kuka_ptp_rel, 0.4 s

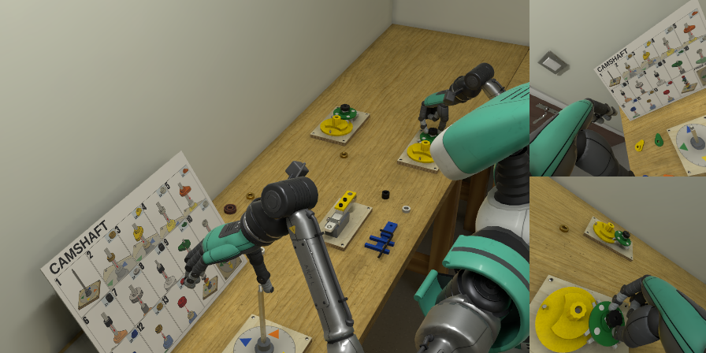R joints 2 52 45 111 56 -88 3, 441 -537 58, 1 0 -100, 98 -21 1, 6, tips 3 32 125, 25 61 125, 6 44 70, -10 40 63, -21 40 57. L joints 127 91 -63 112 87 -105 32, 408 433 303, 0 0 -100, -97 -26 0, 96, tips 15 12 123, 21 -106 124, 4 -106 125, -13 -107 122, -28 -104 102. Torso joints 151. Base. Camera -103 1051 1059, 47 -67 -57, -83 -55 -4

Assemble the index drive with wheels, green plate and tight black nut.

R: PTP_REL {A1 -0.01, A2 0.00, A3 0.00, A4 0.05, A5 -0.01, A6 -0.02, A7 0.03}
R: GRIP(0.0)
R: SET_thumb({thumb_x 5.3, thumb_y -0.3, thumb_z -0.1})
R: SET_index({index_x -4.7, index_y 1.0, index_z 0.6})
